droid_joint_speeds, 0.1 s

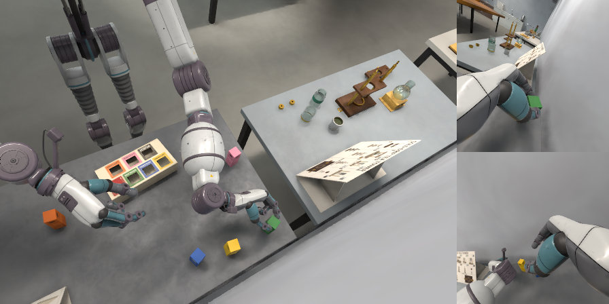R joints 109 54 -116 111 10 -17 140, 735 -83 357, 17 76 -62, 98 -7 19, 24, tips 22 27 153, 22 88 155, 8 55 93. L joints 52 9 -35 57 -37 -86 159, 913 297 109, 79 32 -52, 37 -93 0, 16, tips 22 -32 153, 23 -84 155, 9 -54 88. Torso joints 550. Base. Camera 978 -81 1049, -34 35 -88, 49 86 15

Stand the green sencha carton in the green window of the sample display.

[-0.02, -0.01, 0.00, -0.02, 0.00, 0.01, 0.00, 0.80, 0.000, 0.000, 0.000, 0.000, 0.000, 0.000, 0.000, 0.000, 0.000, -0.34, 0.29, -0.13, 0.94, 0.15, 0.00, -0.46, 0.99, 0.000, 0.000, 0.000, 0.000, 0.000, 0.000, 0.000, -0.002, -0.012, 0.002, 0.000, 0.000, 0.00]
